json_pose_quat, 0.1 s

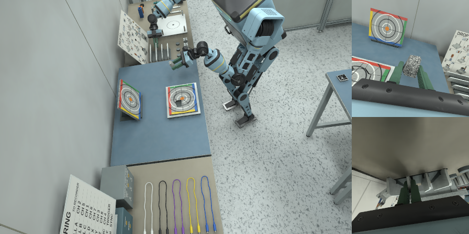R 537 -398 792, 27 71 -65, -94 35 -1, 5. L 566 82 992, 87 -27 -41, -29 -96 0, 36. Base. Camera 898 1289 2158, -13 -58 -80, -90 40 -15
{"right": {"position": [0.537, -0.398, 0.792], "rotation": [0.346, -0.519, 0.745, 0.236], "gripper": 0.005}, "left": {"position": [0.566, 0.082, 0.992], "rotation": [0.079, 0.832, -0.124, 0.535], "gripper": 0.036}, "base": [0.000, 0.000, 0.000]}

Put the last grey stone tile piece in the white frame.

{"right": {"position": [0.537, -0.398, 0.789], "rotation": [0.347, -0.519, 0.745, 0.236], "gripper": 0.000}, "left": {"gripper": 0.026}}
